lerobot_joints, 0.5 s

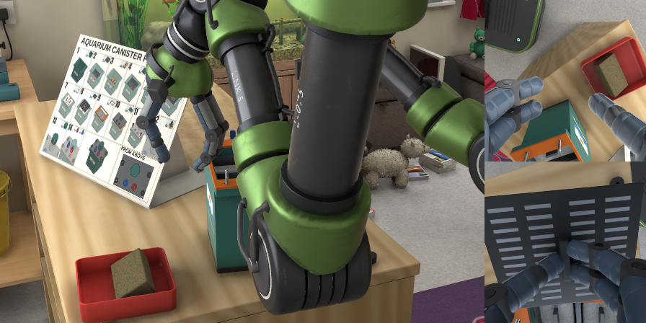R joints 13 -11 132 -24 -84 -153, 402 -349 215, 0 -6 -100, -69 72 -5, 2, tips 0 -9 144, 12 10 146, -12 9 146. L joints -40 9 125 -32 -104 -144, 432 -1 291, 0 0 -100, 98 21 0, 40, tips 0 30 146, 12 -28 146, -12 -28 147. Torso joints 767. Base. Camera -134 695 672, 51 -76 -40, -83 -55 -2
{"right_j1.pos": 12.8, "right_j2.pos": -11.4, "right_j3.pos": 131.8, "right_j4.pos": -23.9, "right_j5.pos": -84.1, "right_j6.pos": -152.7, "right_grip.pos": 1, "right_thumb_x.pos": 0.0, "right_thumb_y.pos": -9.4, "right_thumb_z.pos": 144.2, "right_index_x.pos": 11.5, "right_index_y.pos": 9.6, "right_index_z.pos": 146.4, "right_middle_x.pos": -11.5, "right_middle_y.pos": 9.4, "right_middle_z.pos": 146.5, "left_j1.pos": -40.1, "left_j2.pos": 8.6, "left_j3.pos": 125.2, "left_j4.pos": -32.0, "left_j5.pos": -104.2, "left_j6.pos": -143.9, "left_grip.pos": 32, "left_thumb_x.pos": 0.0, "left_thumb_y.pos": 29.5, "left_thumb_z.pos": 145.8, "left_index_x.pos": 11.5, "left_index_y.pos": -27.6, "left_index_z.pos": 146.5, "left_middle_x.pos": -11.5, "left_middle_y.pos": -27.7, "left_middle_z.pos": 146.6, "t1.pos": 767.2, "forward.pos": 0.0, "left.pos": 0.0, "turn_left.pos": 0.0}

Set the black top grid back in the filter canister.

{"right_j1.pos": -4.9, "right_j2.pos": 0.6, "right_j3.pos": 124.3, "right_j4.pos": -36.7, "right_j5.pos": -95.1, "right_j6.pos": -142.6, "right_grip.pos": 0, "right_thumb_x.pos": 0.0, "right_thumb_y.pos": 10.0, "right_thumb_z.pos": 133.6, "right_index_x.pos": 11.5, "right_index_y.pos": -8.2, "right_index_z.pos": 137.7, "right_middle_x.pos": -11.5, "right_middle_y.pos": -8.0, "right_middle_z.pos": 137.8, "left_j1.pos": -40.2, "left_j2.pos": 8.6, "left_j3.pos": 125.3, "left_j4.pos": -32.0, "left_j5.pos": -104.2, "left_j6.pos": -143.9, "left_grip.pos": 32, "left_thumb_x.pos": 0.0, "left_thumb_y.pos": 29.9, "left_thumb_z.pos": 145.6, "left_index_x.pos": 11.5, "left_index_y.pos": -28.4, "left_index_z.pos": 146.5, "left_middle_x.pos": -11.5, "left_middle_y.pos": -28.2, "left_middle_z.pos": 146.6, "t1.pos": 767.2, "forward.pos": 0.0, "left.pos": -0.2, "turn_left.pos": 0.0}
